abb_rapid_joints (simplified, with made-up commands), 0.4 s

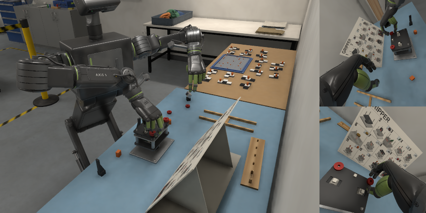R joints 108 23 -108 119 60 -68 88, 434 0 138, 0 -1 -100, 95 30 0, 29, tips 15 25 124, 24 69 126, 6 69 125, -10 41 66, -21 39 60. L joints 128 87 -111 132 96 -64 10, 365 271 215, 1 0 -100, -80 60 -1, 30, tips 16 -24 124, 23 -69 126, 6 -69 126, -9 -40 66, -21 -39 60. Torso joints 374. Base. Camera 1053 -429 673, -69 52 -50, 61 79 -2
T_ROB_R: MoveAbsJ [107.7,23.1,-108.0,119.1,60.4,-67.5,88.0], v10, fine, tool0;
T_ROB_R: g_MoveTo 29.1;
T_ROB_R: Set_thumb [14.8,24.9,124.2];
T_ROB_R: Set_index [23.9,68.8,125.6];
T_ROB_R: Set_middle [6.5,69.2,125.4];
T_ROB_R: Set_ring [-9.8,40.6,65.6];
T_ROB_R: Set_little [-21.5,39.1,59.7];
T_ROB_L: MoveAbsJ [128.2,86.7,-111.2,131.6,96.3,-64.4,9.9], v10, fine, tool0;
T_ROB_L: g_MoveTo 29.8;
T_ROB_L: Set_thumb [15.6,-24.4,124.3];
T_ROB_L: Set_index [23.3,-69.4,125.5];
T_ROB_L: Set_middle [6.1,-69.1,125.7];
T_ROB_L: Set_ring [-9.5,-40.2,65.9];
T_ROB_L: Set_little [-21.5,-39.0,59.9];
Set_torso [373.8];
Set_base [0.0,0.0,0.0];

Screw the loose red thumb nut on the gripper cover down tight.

T_ROB_R: MoveAbsJ [107.1,31.5,-109.8,113.4,79.8,-41.8,33.1], v100, fine, tool0;
T_ROB_R: g_MoveTo 29.4;
T_ROB_R: Set_thumb [15.1,24.2,124.2];
T_ROB_R: Set_index [24.3,68.9,125.5];
T_ROB_R: Set_middle [6.5,69.1,125.4];
T_ROB_R: Set_ring [-9.8,40.6,65.8];
T_ROB_R: Set_little [-20.8,39.5,59.3];
T_ROB_L: MoveAbsJ [128.0,86.8,-111.3,131.6,96.2,-64.3,9.7], v10, fine, tool0;
T_ROB_L: g_MoveTo 29.2;
T_ROB_L: Set_thumb [15.7,-25.1,124.0];
T_ROB_L: Set_index [23.3,-69.3,125.5];
T_ROB_L: Set_middle [6.1,-68.9,125.2];
T_ROB_L: Set_ring [-9.6,-39.4,65.4];
T_ROB_L: Set_little [-21.3,-39.1,59.3];
Set_torso [374.7];
Set_base [0.0,0.1,0.0];
